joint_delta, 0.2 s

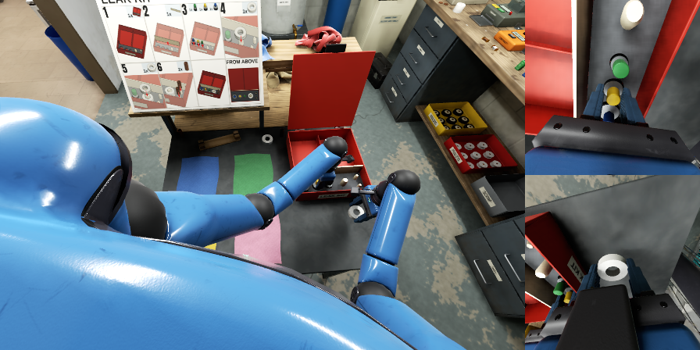R joints -2 12 96 12 -114 67, 483 -159 82, -11 18 -98, -87 -49 0, 51. L joints -24 28 70 0 -98 144, 556 4 58, 0 0 -100, -86 -50 0, 32. Torso joints 716. Base. Head 26 60. Camera 90 29 825, 45 22 -87, 44 -90 0

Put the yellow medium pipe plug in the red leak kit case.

R500500500500500500489 L500500500499500500500 B500500500 E499500
